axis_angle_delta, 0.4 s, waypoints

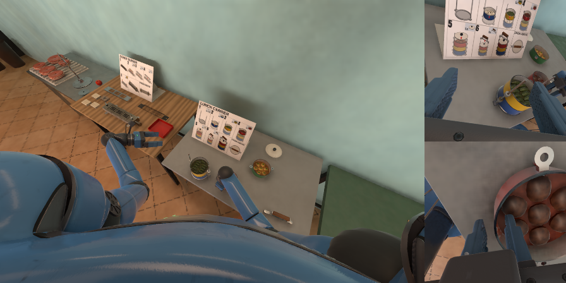R 353 -21 865, 0 0 -100, 83 -55 0, 27. L 508 378 1087, 44 -79 -43, -75 -58 31, 94. Base. Camera 100 10 1758, 54 7 -84, 14 -99 0

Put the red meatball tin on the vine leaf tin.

right position: 0.0 0.0 0.0; gripper: 0.0
left position: 0.0 0.0 0.0
base: 0.0 0.0 0.0
